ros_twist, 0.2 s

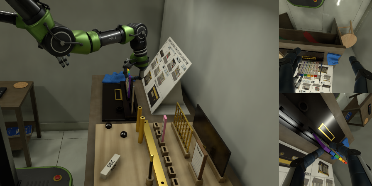R 555 116 942, -24 39 -89, -72 55 43, 26, tips 0 -12 143, 12 18 147, -12 44 147. L 232 296 959, 48 0 -88, 0 100 -1, 126, tips 0 72 146, 12 -71 147, -12 -71 147. Base. Camera 414 -915 1423, 16 86 -48, 99 -14 7

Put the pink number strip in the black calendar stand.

right_twist: {linear: {x: 0.044, y: -0.129, z: 0.097}, angular: {x: -0.06, y: -0.02, z: 0.00}}
right_gripper: {position: 0.070}
right_thumb: {thumb_x: 0.000, thumb_y: -0.048, thumb_z: 0.003}
right_index: {index_x: 0.000, index_y: 0.035, index_z: 0.000}
right_middle: {middle_x: 0.000, middle_y: 0.030, middle_z: 0.001}
left_twist: {linear: {x: 0.000, y: 0.000, z: 0.000}, angular: {x: 0.00, y: 0.00, z: 0.00}}
left_gripper: {position: 0.125}
left_thumb: {thumb_x: 0.000, thumb_y: 0.000, thumb_z: 0.000}
left_index: {index_x: 0.000, index_y: 0.000, index_z: 0.000}
left_middle: {middle_x: 0.000, middle_y: 0.000, middle_z: 0.000}
cmd_vel: {linear: {x: 0.000, y: 0.000}, angular: {z: 0.00}}
